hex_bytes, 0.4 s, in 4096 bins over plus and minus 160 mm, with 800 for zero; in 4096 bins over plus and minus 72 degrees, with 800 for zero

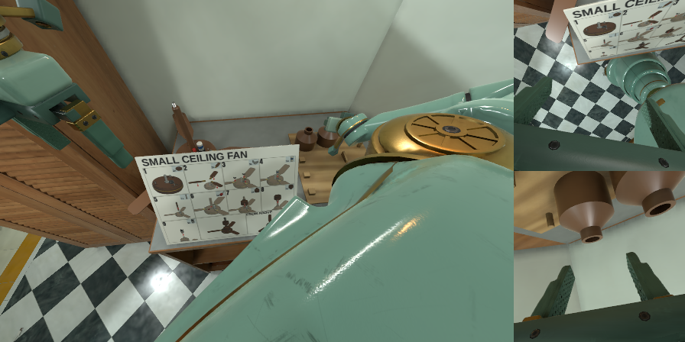R 309 438 538, 15 56 82, -98 -4 21, 64. L -247 185 172, 0 100 0, 96 0 -29, 110. Base. Head -46 54. Camera 1393, 0 81 58, 100 0 0

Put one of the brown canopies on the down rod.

84B7C58E38117FC7DC6A1800800800800800800000800800800800800
